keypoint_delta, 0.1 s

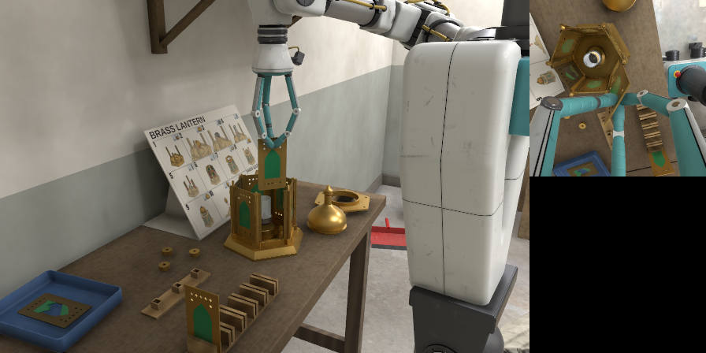R 15 239 888, 0 100 0, 27 0 -96, 0, tips 0 -6 198, 4 3 199, -3 3 199. Base. Camera 511, 0 33 94, 100 1 0

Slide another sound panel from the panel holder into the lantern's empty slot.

R500506500493501527507500474t500519492i476485487m525485486 B500500500
